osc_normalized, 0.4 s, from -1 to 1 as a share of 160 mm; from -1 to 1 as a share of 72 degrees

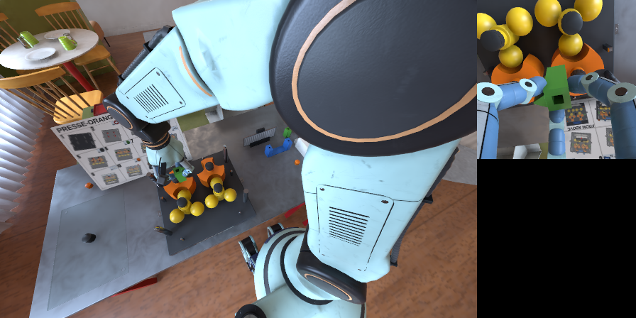R 333 269 1035, -4 0 -100, 65 76 -2, 23, tips 0 -20 144, 18 10 144, -15 9 144. Base. Camera 38 183 1489, 49 -21 -85, -38 -92 0

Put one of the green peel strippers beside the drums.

[0.047, 0.491, -0.028, 0.002, 0.009, 0.037, 0.89, 0.000, 0.008, -0.004, -0.013, -0.006, -0.004, 0.002, -0.007, -0.004, 0.000, 0.000, 0.000]
